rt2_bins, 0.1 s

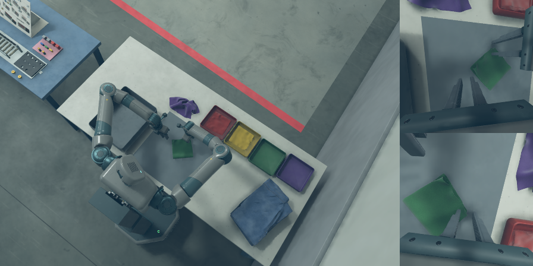R 578 -32 820, 3 0 -100, 100 1 3, 36. L 470 110 879, 3 -26 -97, 12 -96 26, 24. Base. Camera -36 -429 2976, 30 16 -94, 58 -81 5

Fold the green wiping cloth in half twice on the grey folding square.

0 128 128 127 128 132 128 174 128 128 128 128 128 128 207 128 128 128
